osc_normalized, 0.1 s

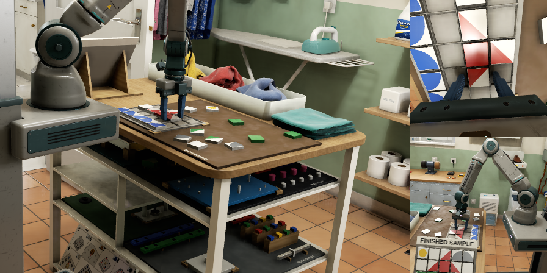R 471 -28 31, 0 0 -100, 99 -12 0, 57. Base. Camera -800 -1265 523, 72 62 -30, 67 -74 8

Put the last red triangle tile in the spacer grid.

[0.001, 0.000, 0.005, 0.000, 0.000, 0.000, -0.04, 0.000, 0.000, 0.000]
